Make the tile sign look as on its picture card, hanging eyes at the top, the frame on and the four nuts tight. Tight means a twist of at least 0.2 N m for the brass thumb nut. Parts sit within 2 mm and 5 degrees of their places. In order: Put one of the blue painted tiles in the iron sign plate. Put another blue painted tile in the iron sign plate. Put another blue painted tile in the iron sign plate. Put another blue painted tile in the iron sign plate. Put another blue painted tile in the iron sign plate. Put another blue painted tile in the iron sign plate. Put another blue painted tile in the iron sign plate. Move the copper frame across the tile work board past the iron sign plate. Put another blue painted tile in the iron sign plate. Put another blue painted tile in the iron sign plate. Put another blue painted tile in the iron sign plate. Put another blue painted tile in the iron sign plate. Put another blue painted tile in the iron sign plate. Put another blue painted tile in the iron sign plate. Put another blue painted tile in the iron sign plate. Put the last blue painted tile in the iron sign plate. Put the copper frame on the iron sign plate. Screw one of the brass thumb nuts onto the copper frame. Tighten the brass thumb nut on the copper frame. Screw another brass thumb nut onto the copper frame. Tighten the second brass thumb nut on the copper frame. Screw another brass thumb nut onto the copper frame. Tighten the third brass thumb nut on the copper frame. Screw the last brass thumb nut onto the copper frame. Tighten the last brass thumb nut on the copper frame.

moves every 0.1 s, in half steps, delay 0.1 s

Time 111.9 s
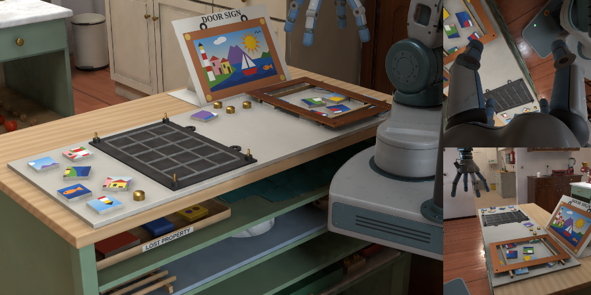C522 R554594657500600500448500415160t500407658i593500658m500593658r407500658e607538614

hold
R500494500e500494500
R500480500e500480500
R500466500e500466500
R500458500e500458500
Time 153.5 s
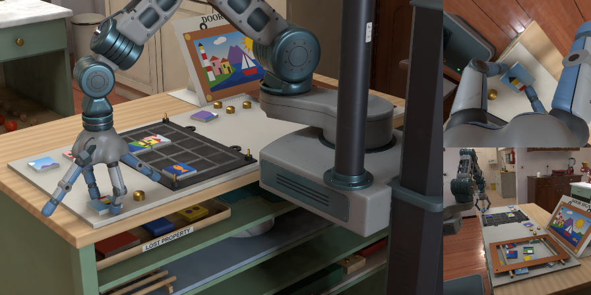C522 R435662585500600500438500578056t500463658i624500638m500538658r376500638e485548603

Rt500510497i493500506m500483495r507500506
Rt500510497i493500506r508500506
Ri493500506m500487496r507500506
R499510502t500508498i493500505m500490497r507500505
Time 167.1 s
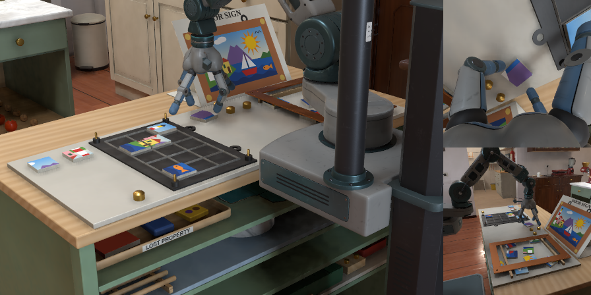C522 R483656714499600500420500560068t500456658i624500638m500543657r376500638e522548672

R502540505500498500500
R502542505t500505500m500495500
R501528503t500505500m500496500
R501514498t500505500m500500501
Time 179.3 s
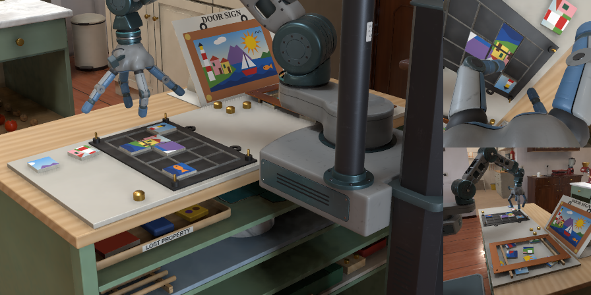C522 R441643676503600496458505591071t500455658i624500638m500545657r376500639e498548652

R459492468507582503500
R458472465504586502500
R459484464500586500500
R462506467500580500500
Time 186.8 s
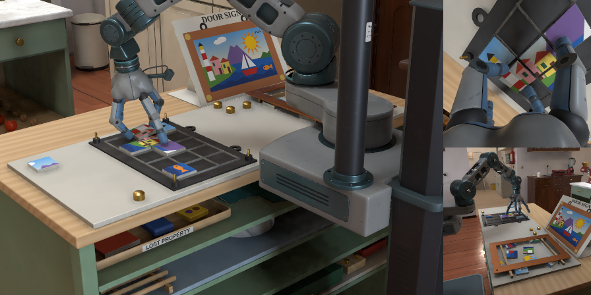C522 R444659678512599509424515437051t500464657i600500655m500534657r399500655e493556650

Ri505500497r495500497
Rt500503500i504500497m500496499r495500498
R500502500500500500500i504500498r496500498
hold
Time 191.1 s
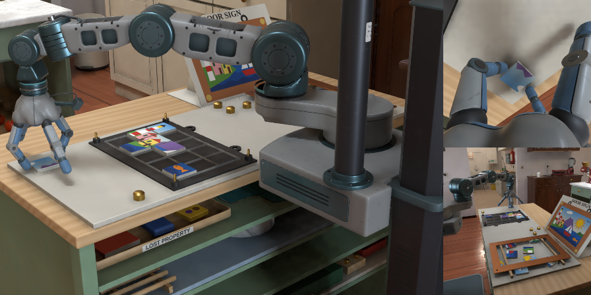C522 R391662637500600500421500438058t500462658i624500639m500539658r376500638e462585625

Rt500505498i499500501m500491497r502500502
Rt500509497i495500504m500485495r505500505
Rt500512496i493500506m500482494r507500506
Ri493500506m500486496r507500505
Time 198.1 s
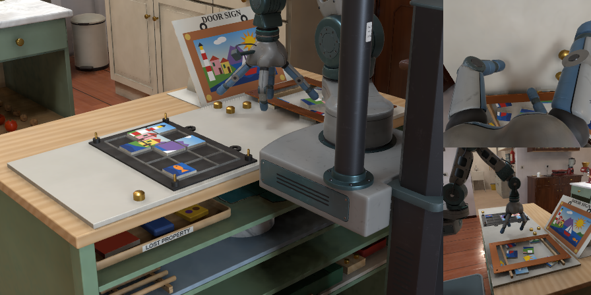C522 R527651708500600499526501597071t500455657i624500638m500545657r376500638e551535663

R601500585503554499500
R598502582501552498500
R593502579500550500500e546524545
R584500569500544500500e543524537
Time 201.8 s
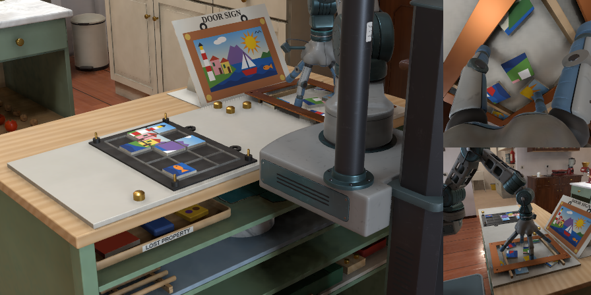C522 R563659738500600501579499561134t500420663i624500638m500573665r376500638e567546683

Rt500463481m500551473
Rt500461480m500554470
Rt500459479m500557467
R496504498t500459478m500558466
R496498498t500458478
R497488497t500459477
R499478497t500458477
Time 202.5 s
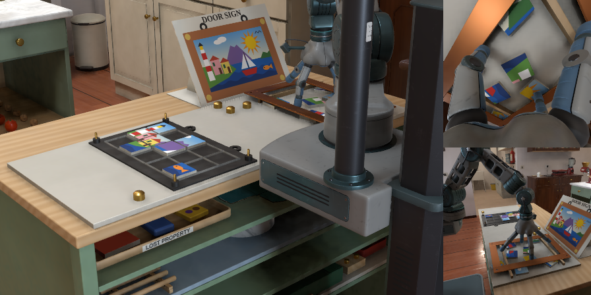C522 R563659738501600501579499561134t500419662i624500638m500572665r376500638e567546683

R500466500
R499460502t500460477m500561465
R493456495t500460477m500563465
R487456490m500563464
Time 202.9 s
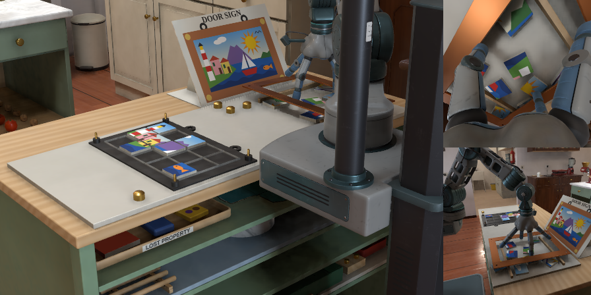C522 R562653737499600500579500562134t500415661i624500638m500569665r376500638e568544680

R475466481m500564464
R462482471m500565463
R444492457m500566462
R431496448499500497500
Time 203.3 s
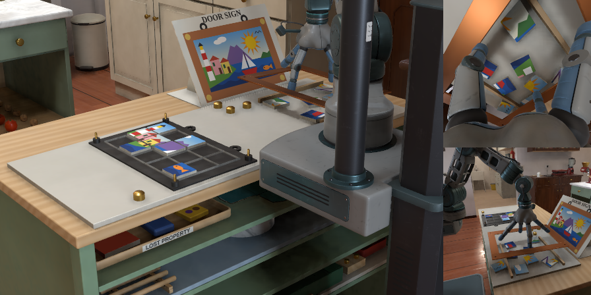C522 R558647734499600500579500561134t500415661i624500638m500568665r376500638e566540675

R418498438
R408498434
R402498427499498502500
R399498424t500462477e460486460
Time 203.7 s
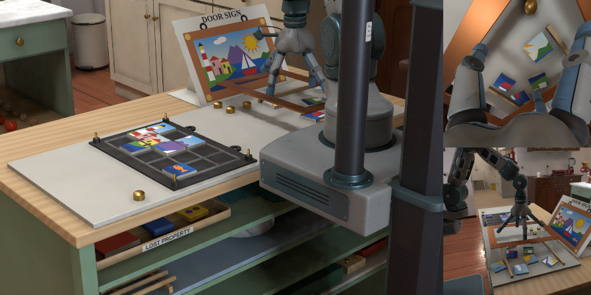C522 R541646722501600500579499561134t500415661i624500638m500568665r376500638e557536668

R398498421e461490462
R399496424
R399496424t500461478
R399498424t500460477
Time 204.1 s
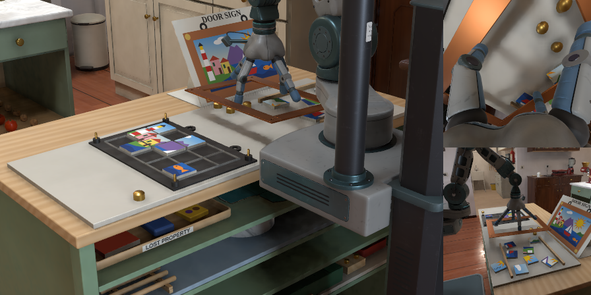C522 R520646706500600501579500561134t500415660i624500638m500569665r376500638e548533659

R401500426
R400498428500496500500
R398498428
R399498426
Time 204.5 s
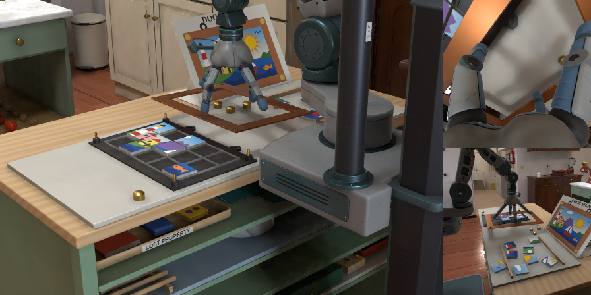C522 R499646690500600501579499562134t500415661i624500638m500568665r376500638e536532652

R399498426
R401498426
R401498425
R401498425499498502500
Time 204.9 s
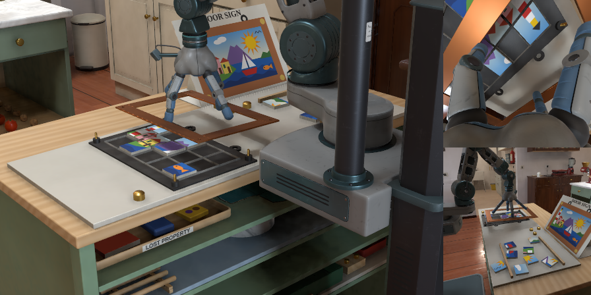C522 R478646675501600501578499562134t500415661i624500638m500568665r376500638e523533646

R399498424
R399500426e437518474
R399500426499496502500
R401500426
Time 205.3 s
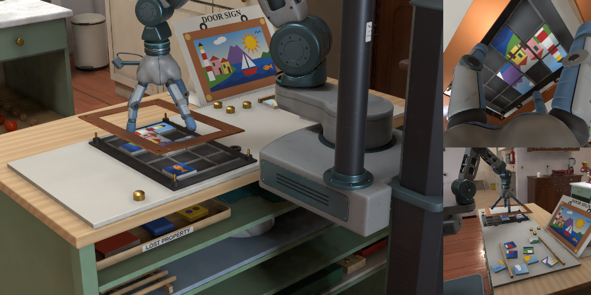C522 R456646659501600501578499562134t500415661i624500638m500568665r376500638e509536640

R399498424
R399498424
R402504427
R406510429
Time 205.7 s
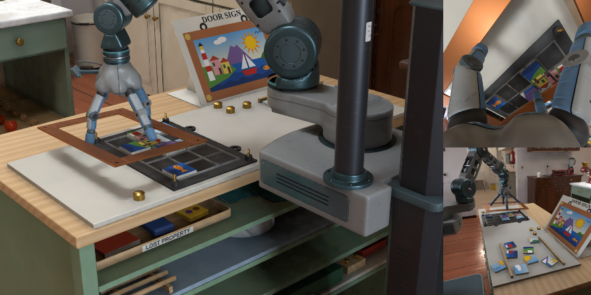C522 R435647643501600500577499563134t500415661i624500638m500568665r376500638e494542632

R415522434
R424530443499498502500
R438534455
R453532468
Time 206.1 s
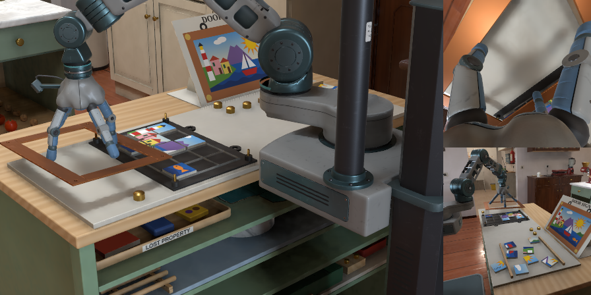C522 R417651630501600500577499564134t500415661i624500638m500568665r376500638e479551624

R470530479
R483526489
R493524495
R496522498
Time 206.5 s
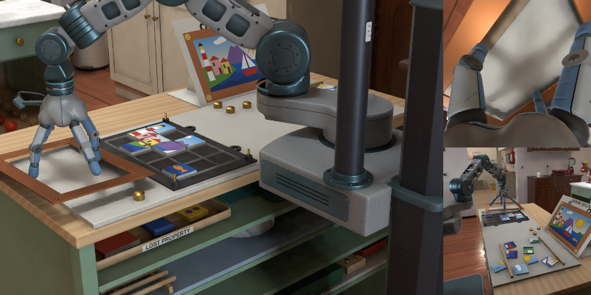C522 R410658624501600500577499564134t500415661i624500638m500568665r376500638e472558620

R500520500
R500514500
hold
R500510500
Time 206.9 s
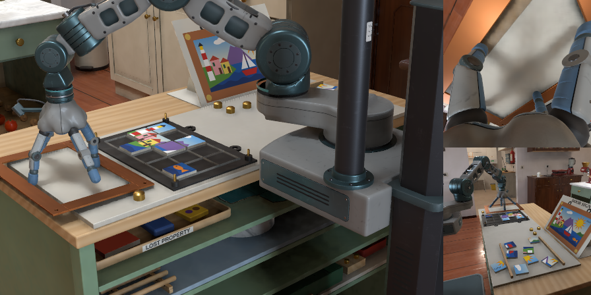C522 R409661624500600501577499564134t500415661i624500638m500568665r376500638e471560620

hold
hold
Rt500494494m500526488
Rt500501496m500516491
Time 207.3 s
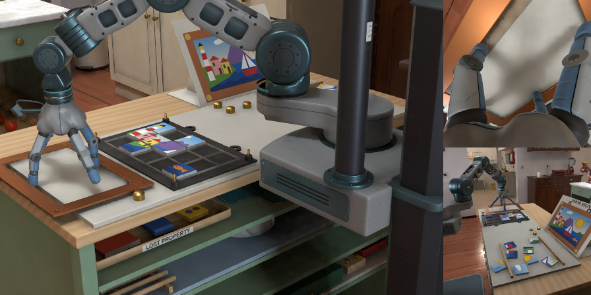C522 R409662624501600502577498564134t500415661i624500638m500568665r376500638e470561619

Rt500504497m500512493
Rt500508499m500501496
R503494503t500511500m500494498
R504482502t500512500m500491499
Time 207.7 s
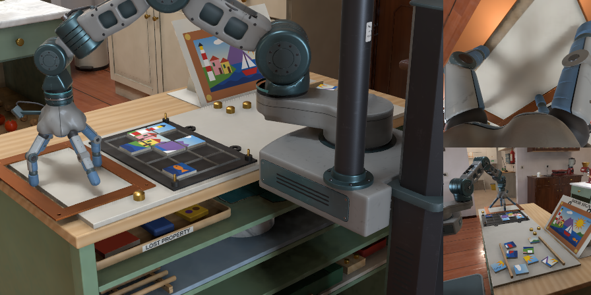C522 R409662624500600501577499564135t500421658i624500638m500575658r376500638e470561619

R507470503t500511500m500489500
R514460508t500512500m500488500
R527456520t500512500m500488500
R545460534t500512500m500488500
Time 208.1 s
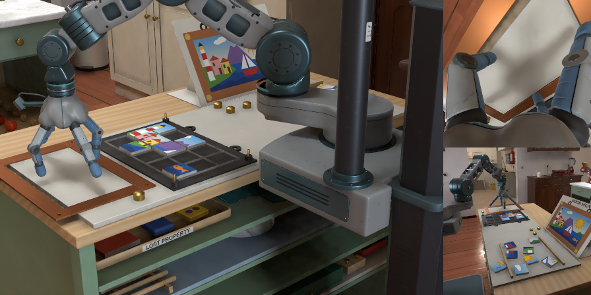C522 R410657625500600500577500564108t500436658i624500638m500564658r376500638e473557620

R566472551t500512500m500488500
R585484567501498498500t500512500m500488500
R598494577t500505499m500492499
R609500582498498499500t500516496i497500503m500476494r505500504e574464557
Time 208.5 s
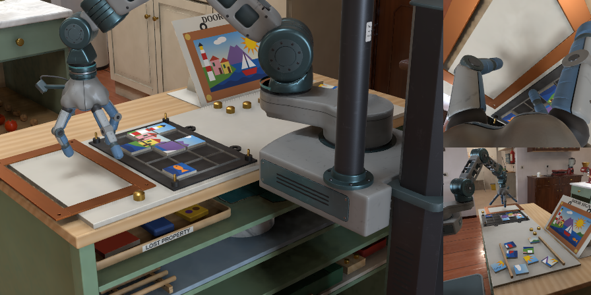C522 R423651634499600500576500564079t500451658i624500638m500550658r376500638e484547626

R613502582498498499500t500503499i499500500m500495499r501500500e578468556
R613500583t500512498i498500502m500484496r504500503
R611500583501498498500t500495502i501500499m500508503r497500498
R611502583r498500499
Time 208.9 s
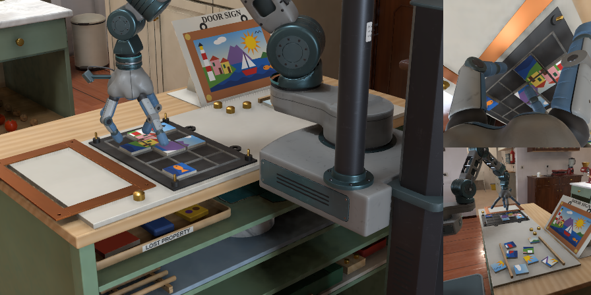C522 R446651652499600500576501565056t500461656i623500639m500536655r379500640e500540637

R610502584i502500498r497500498
R610500584501498498500i501500499m500505501
R613500583
R612500585498498499500
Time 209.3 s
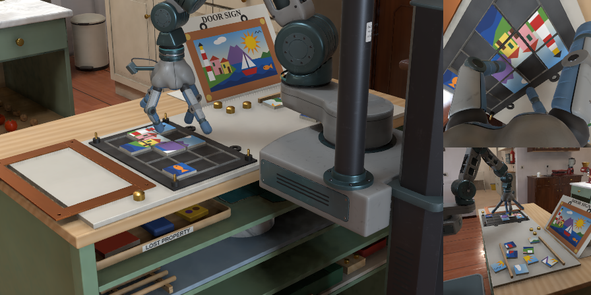C522 R469651669499600500574500567066t500457657i624500638m500542658r376500638e516536646

R610500584
R608500584
R609498582501498498500
R612500581e569500537
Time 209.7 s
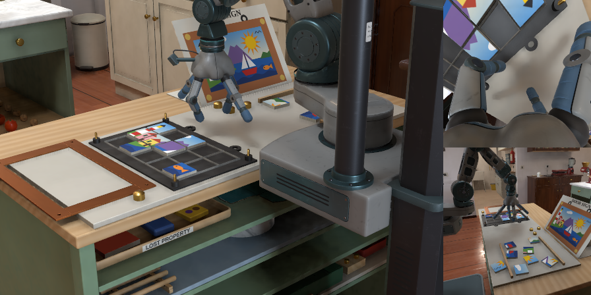C522 R492651686499600499574501568067t500457657i624500638m500543658r376500638e530534654

R613500582
R613500582500498500500
R611500583
R612502581
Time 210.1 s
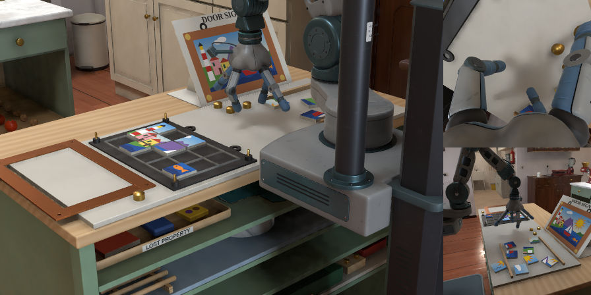C522 R516651703500600500573501569067t500457657i624500638m500543658r376500638e544535661

R613500582
R613498583503498499500
R613498583
R613500583
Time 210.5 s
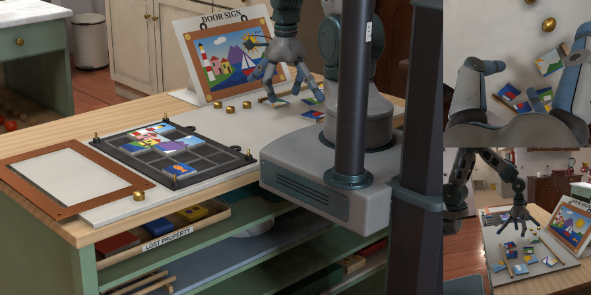C522 R540651720500600500572501570067t500457657i624500638m500543658r376500638e556537670

R609500582500500500500
R602500577500498500500
R591504568
R576510557
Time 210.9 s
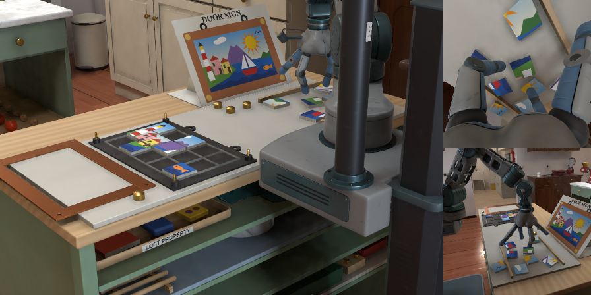C522 R563651737499600499571501571067t500457657i624500638m500543658r376500638e568543680

R556518543
R534526527
R516524513
R507512505
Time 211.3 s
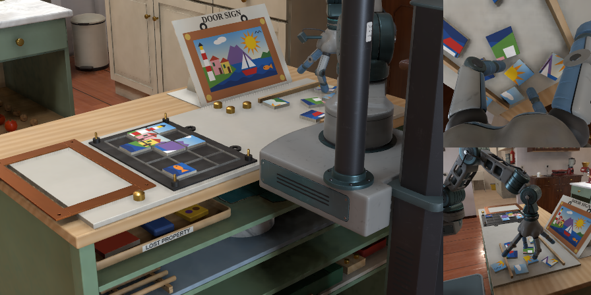C522 R575655747499600499571501571067t500457657i624500638m500543658r376500638e574550687

hold
hold
hold
R498522499t500506500m500495500
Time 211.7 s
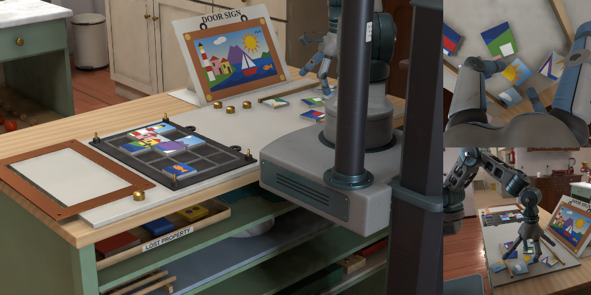C522 R576656747500600500571500571067t500457657i624500638m500543658r376500638e574551687

R497542501500502500500t500510500
R499542502t500505500m500495500
R500528500t500505500m500495500
R499516497t500501500m500498500
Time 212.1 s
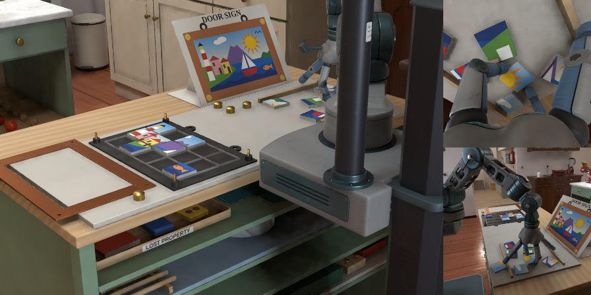C522 R576662748500600500571500570055t500464657i624500638m500538657r376500638e574554690

Rt500504499i499500501m500494498r501500501
Rt500508498i495500505m500488497r504500504
Rt500510497i493500506m500483495r507500506
Rt500510497i493500506r507500506
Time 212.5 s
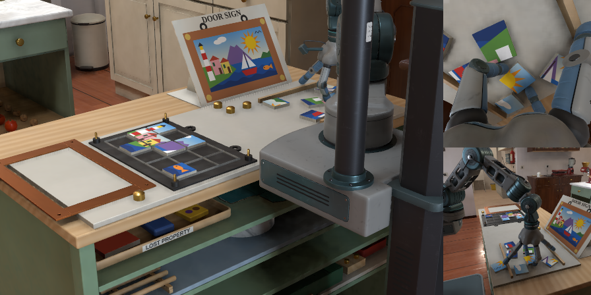C522 R576663748500600500571500570054t500465657i623500639m500538657r377500639e574554690

R501512498t500508498i493500505m500488497r507500506
R500508500t500507498i493500505m500490497r507500505
R500506500i493500505m500491498r507500505
R500504500t500506499i493500505m500492498r507500505
